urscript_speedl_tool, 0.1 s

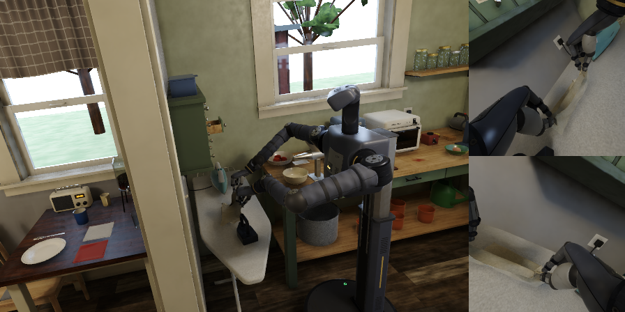R -76 816 1556, -28 92 -26, -95 -30 -6, 0, tips 15 40 125, 16 54 126, 7 45 63, -10 43 56, -22 42 51. L -42 805 1382, -28 95 13, 87 31 -39, 0, tips 14 -40 124, 16 -54 126, 6 -44 67, -10 -42 60, -22 -41 54. Camera 1794, -4 36 93, 99 10 0

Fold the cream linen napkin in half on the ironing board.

speedl(in_tool([-0.011, -0.084, 0.043, 0.22, -0.01, -0.02]), a=5) # right
rq_move(255) # right
set_thumb([0.000, 0.000, 0.000]) # right
set_index([0.000, 0.000, 0.000]) # right
set_middle([0.000, 0.000, 0.000]) # right
set_ring([0.000, 0.000, 0.000]) # right
set_little([0.000, 0.000, 0.000]) # right
speedl(in_tool([0.035, 0.080, 0.060, -0.24, 0.00, 0.08]), a=5) # left
rq_move(255) # left
set_thumb([0.000, 0.000, 0.000]) # left
set_index([0.000, 0.000, 0.000]) # left
set_middle([0.000, 0.000, 0.000]) # left
set_ring([0.000, 0.000, 0.000]) # left
set_little([0.000, 0.000, 0.000]) # left
